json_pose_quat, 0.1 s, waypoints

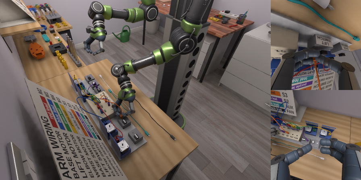R 460 -156 1031, 59 16 -80, 34 -94 6, 18, tips 0 -18 129, 12 17 131, -12 17 131. L 487 191 852, 55 41 -72, -46 88 15, 0, tips 0 7 129, 12 0 127, -12 -12 131. Base. Camera 722 606 1502, -43 -57 -70, -81 59 2
{"right": {"position": [0.460, -0.156, 1.031], "rotation": [0.026, -0.932, -0.171, -0.319], "gripper": 0.018, "thumb": [0.000, -0.018, 0.129], "index": [0.012, 0.017, 0.131], "middle": [-0.012, 0.017, 0.131]}, "left": {"position": [0.487, 0.191, 0.852], "rotation": [0.338, -0.194, 0.907, 0.156], "gripper": 0.000, "thumb": [0.000, 0.007, 0.129], "index": [0.012, 0.000, 0.127], "middle": [-0.012, -0.012, 0.131]}, "base": [0.000, 0.000, 0.000]}

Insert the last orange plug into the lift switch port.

{"right": {"position": [0.461, -0.155, 1.032], "rotation": [0.025, -0.932, -0.172, -0.318], "index": [0.012, 0.017, 0.130], "middle": [-0.012, 0.018, 0.130]}, "left": {"position": [0.485, 0.191, 0.843], "rotation": [0.299, -0.199, 0.924, 0.134], "thumb": [0.000, -0.006, 0.121], "index": [0.012, 0.005, 0.123], "middle": [-0.012, 0.007, 0.118]}}
